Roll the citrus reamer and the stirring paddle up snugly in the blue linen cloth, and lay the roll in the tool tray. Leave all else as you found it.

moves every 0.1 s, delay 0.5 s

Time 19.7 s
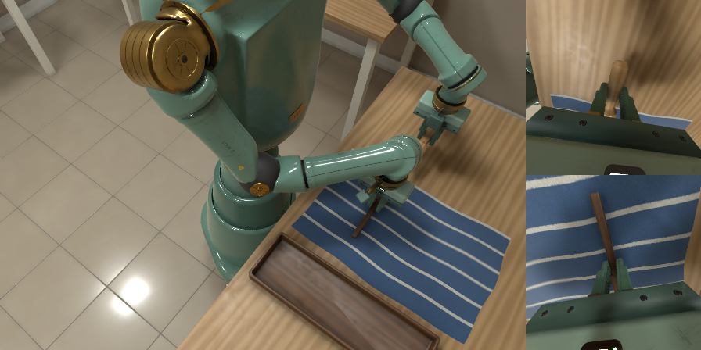C557 R570716368501600500421501561012e498670363 L606701409500600500579500439022e593652480

R498502500
R498501500500500501515
R498501500500500501514
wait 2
R499498500
R499495500
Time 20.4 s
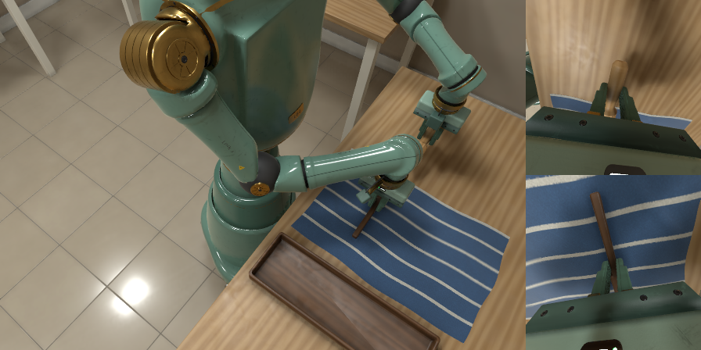C557 R571716368501600500420501560012e498670363 L606701409500600500579500439022e593652480

R498491500
R495484498500500500505
R490479497500500500503
R482478495
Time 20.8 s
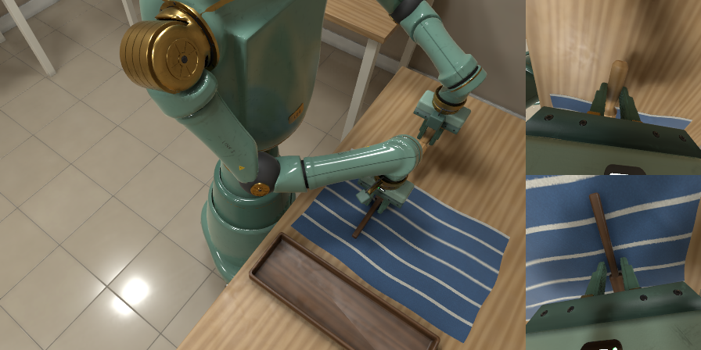C557 R570716368500600500420500560026e498670363 L606701409500600500579500439022e593652480

R475479493
R467483492e479500469
R462488491501500501504
R458494491
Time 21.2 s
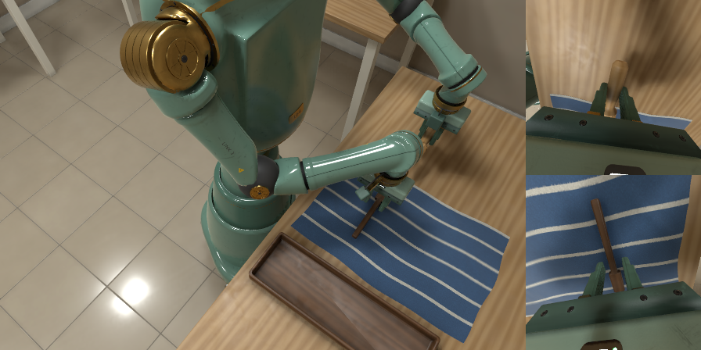C557 R569711367501600500420500560031e498670360 L607701409500600500579500439022e593652480

R457498492500500501503
R459501492500500501500
R461504493
R468506495e469502493
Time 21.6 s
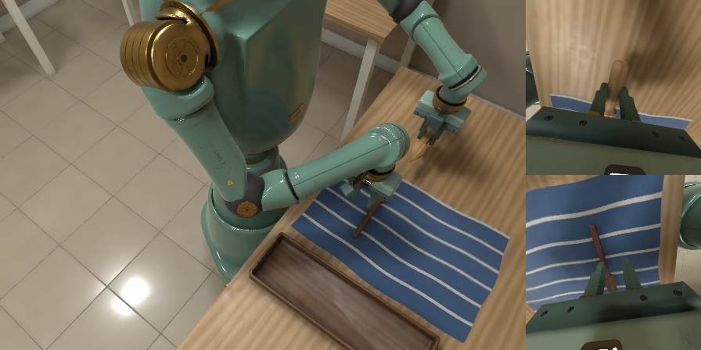C557 R557703364501600500420501560029e491671350 L607701409500600500579500439022e593652480

R476506496
R485505498500500501505
R492504499
R496502499500500500497
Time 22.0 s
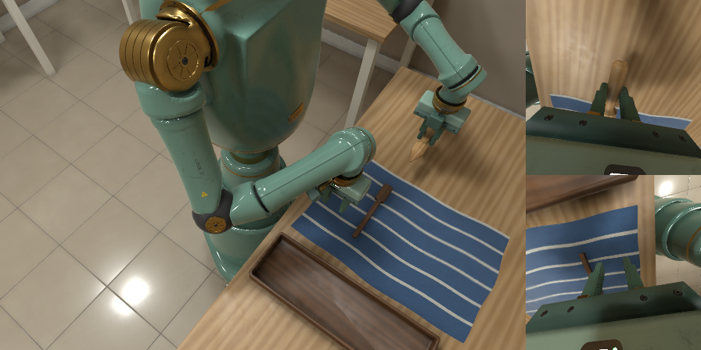C557 R540703361501600500420501560034e477672342 L607701409500600500579500439022e593652480

hold
hold
hold
hold
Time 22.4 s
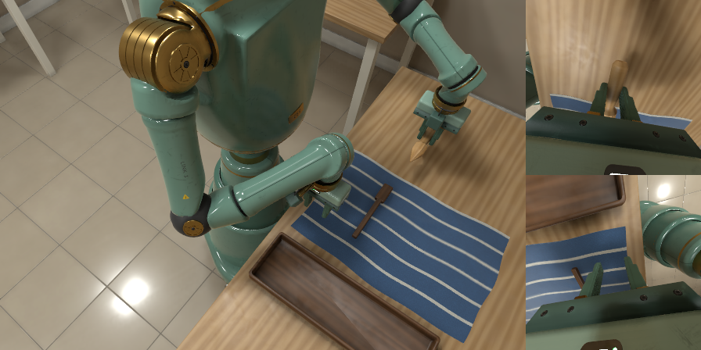C557 R532705360501600500420500560039e466673341 L606701409500600500579500439022e593652480

hold
L497499498
L495499494
L492499487
L488499482
L484500476
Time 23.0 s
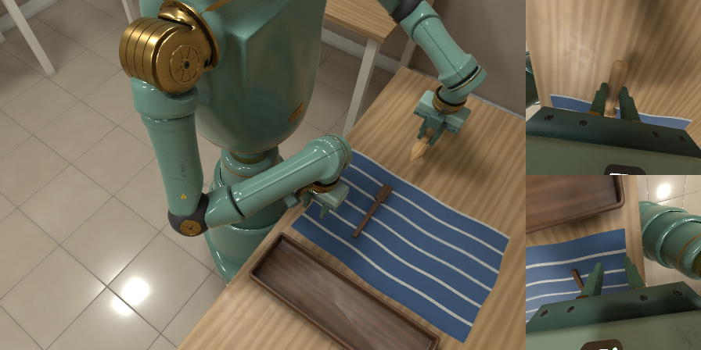C557 R531705359501600500420500560036e465673341 L607701409500600500579500439022e593652480

L481500470e495508471
L478500464
L476501462
L476502462
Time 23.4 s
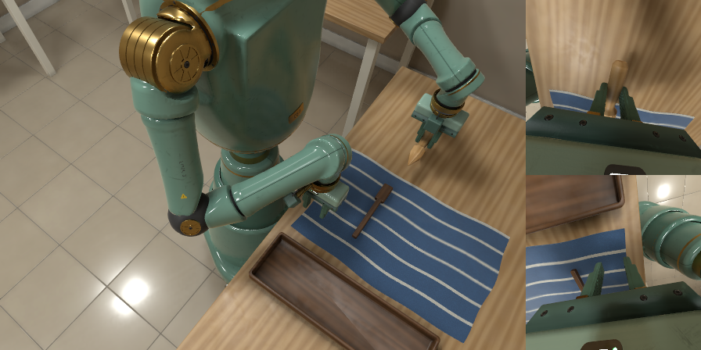C557 R531705359501600500420500560036e465673341 L604701405500600500579500439022e593653477

L477503464
L479504467
L480505469e485504470
L482507472
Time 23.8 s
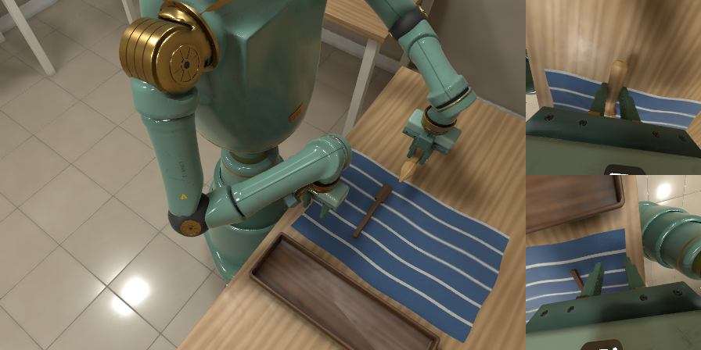C557 R531705359501600500420500560036e465674341 L596702392500600500579501439022e592655466

L484510475
L487512478
L489514482
L492515488
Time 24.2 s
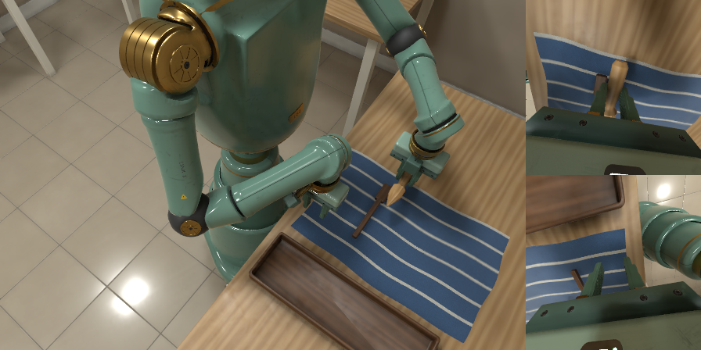C557 R531705359501600500420500560036e465673341 L586703377500600501579501439022e588656450

L494515492
L497513495
L499511497
L500508499
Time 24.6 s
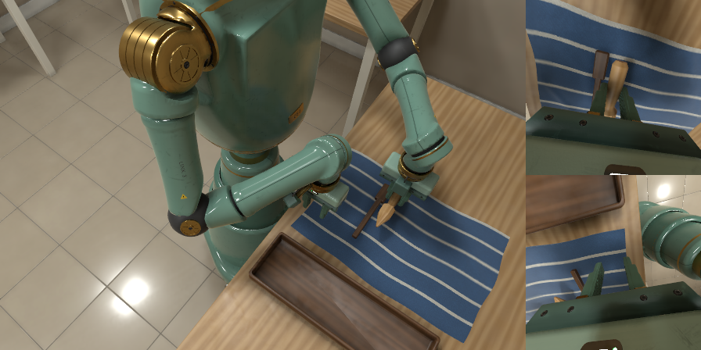C557 R531705359501600500420500560036e465673341 L580708367500600501579501439022e581657440

L499505500
hold
hold
hold
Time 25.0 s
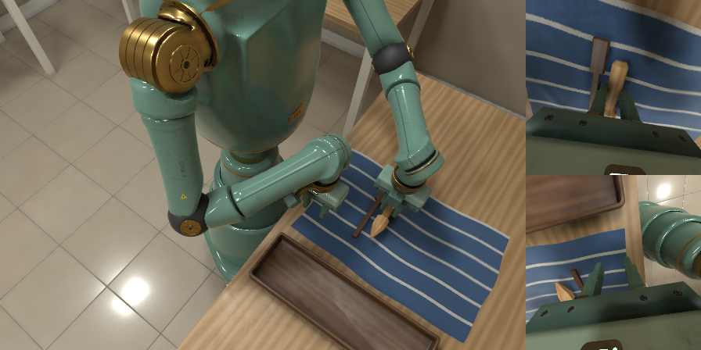C557 R531705359501600500420500560036e465673341 L578714363500600500579500439022e577658436

R500499499 L500501501
R500497498500500499500 L500502501500500500515
R501494495499500498500 L500501500500500500509
R501492492499500497500 L499499500
R501490488499500496500 L499495500
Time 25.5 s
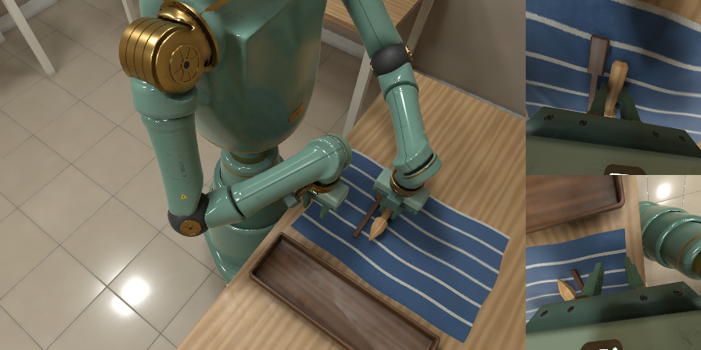C557 R531705359501600500420500560036e465673341 L578716363500600500579500439022e577659436

R501488486499499495500 L499491501
R501486484499499494500 L499483503
R501485483499500494500 L497477507
R501484484499500494500 L494474512500500500504
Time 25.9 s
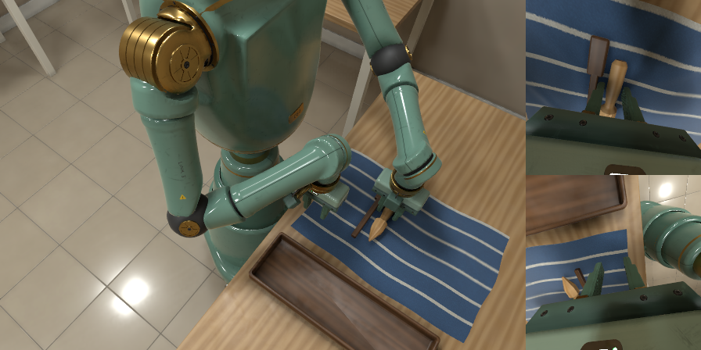C557 R531704358503600500420502560036e464673341 L578717363500600500579500439031e577659436

R501484484499499493500 L491474518
R501484483498499493500 L489478525
R501485483498500494500 L486483530
R501485483499500494500e494497493 L484490533
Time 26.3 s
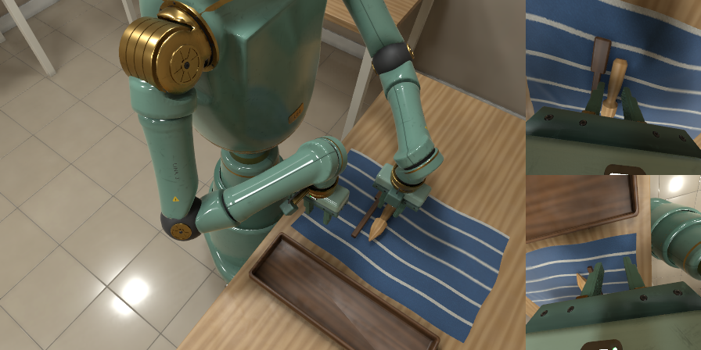C557 R532698351510599499420509560036e462672338 L577711364500600500579500439031e578658436

R501485483499499494500 L484495534e506505526
R501484483499499494500 L484500535
R501484484499500494500 L484504534
R501485484498500494500e497501504 L485507532
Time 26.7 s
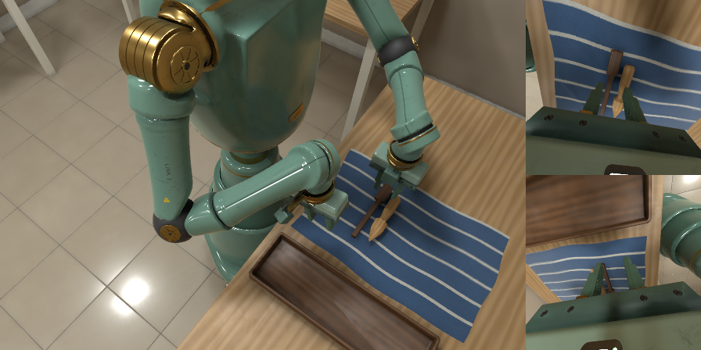C557 R532692344520598497421518559036e458671337 L573701372500600499579499439035e582658442

R501486485498500494500 L486509529
R501488487499500495500e500503506 L490510523
R501491490499500496500 L494510516
R501494493 L497507509
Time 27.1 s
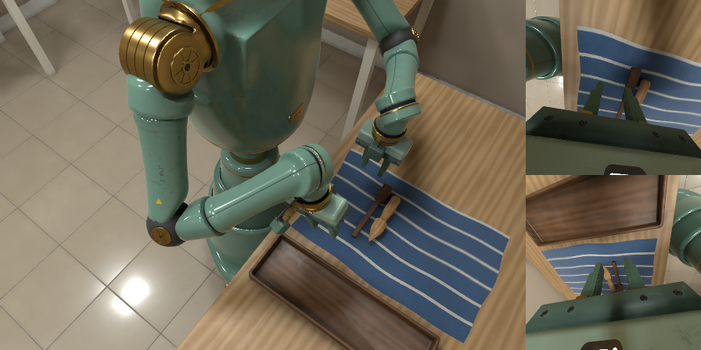C557 R533685337528596496423525558036e456670335 L567700386500600499579499439035e585660454

R500496496500500499500e502501503 L498504505
R500498498
hold
hold
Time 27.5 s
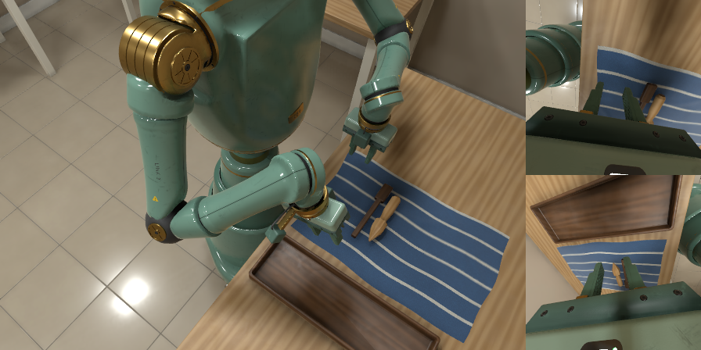C557 R533680331536593494425533557036e455671336 L562703397500600499579500439035e584662464

hold
R500500500499500500500
R500500497498499500500
R500500493495499499500
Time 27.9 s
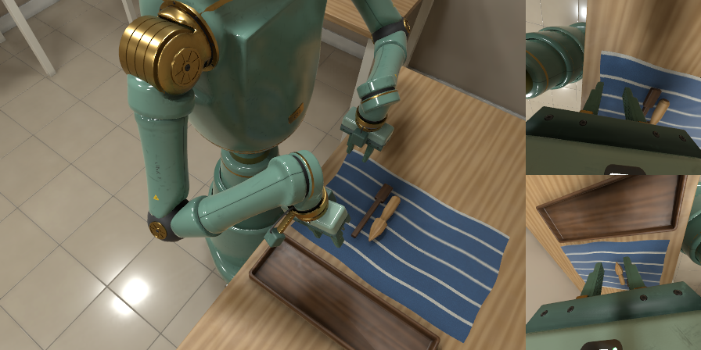C557 R533678330538593494425534557036e456672338 L561705399500600500579500439035e583663467

R501501487492499499500
R502501483489499499500
R502501477485498500500
R502500472481497500500
R502497468478497500500
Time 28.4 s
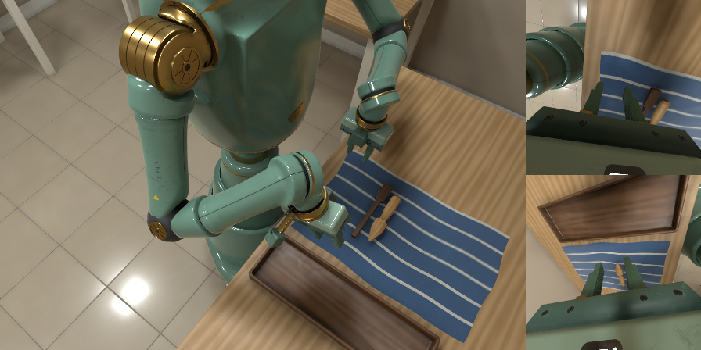C557 R534678329538592493425535556036e456672338 L561705399500600500579500439035e583663467

R502494465475496501500
R502490463471494502500
R503485462468492503500
R503479463465491504500
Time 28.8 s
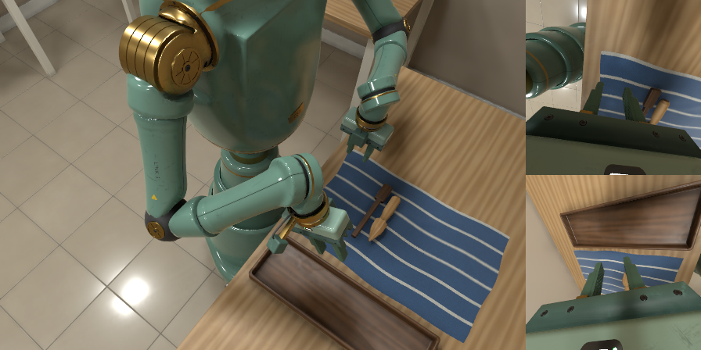C557 R534679320539589477424545546036e454671338 L561705399500600500579500439035e583663467

R505473466462489505500e488497498
R508468473459488507500
R511462480457486509500e489497499
R516458490454484510500e489497499
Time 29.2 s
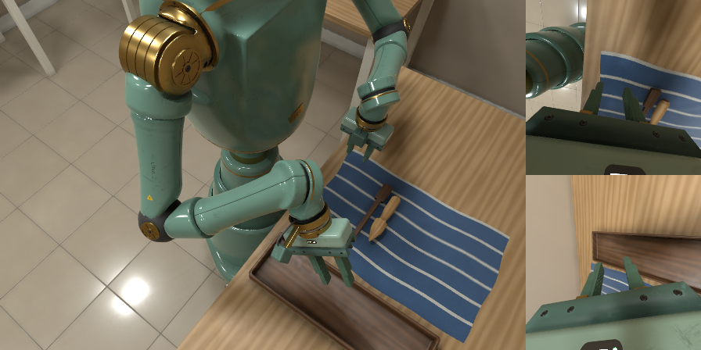C557 R535676305540576448420556521036e451671337 L561705399500600500579500439035e583663467

R521456502453482511500e490496497
R526455515452481512500e493495495
R531456528451479513500e495494493
R535460541450477513500e497494491
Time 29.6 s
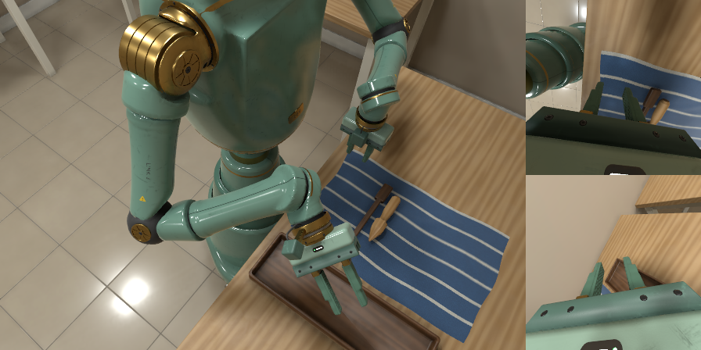C557 R538664292545543421415547477036e447669335 L561705399500600500579500439035e583663467

R536467552449476513500e499493489
R535477562449476513500e502493488
R532487569450475512500e504492487
R526498574449474512500e505491486
